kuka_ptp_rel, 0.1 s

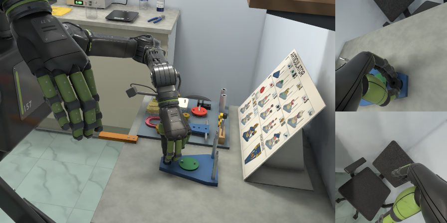R joints 148 61 -96 113 -84 114 -105, 357 -310 378, 0 0 -100, 86 -51 0, 96, tips 15 -12 123, 21 106 124, 4 106 125, -13 107 122, -28 104 102. L joints 72 46 -76 115 70 -61 16, 443 76 41, -2 0 -100, -59 80 1, 18, tips 15 -30 124, 23 -64 125, 6 -63 125, -10 -43 58, -22 -41 53. Torso joints 381. Base. Camera 583 -726 645, -16 85 -49, 97 22 7

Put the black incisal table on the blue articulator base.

L: PTP_REL {A1 -0.07, A2 -0.08, A3 -0.01, A4 -0.03, A5 -0.13, A6 0.10, A7 0.05}
L: GRIP(3.3)
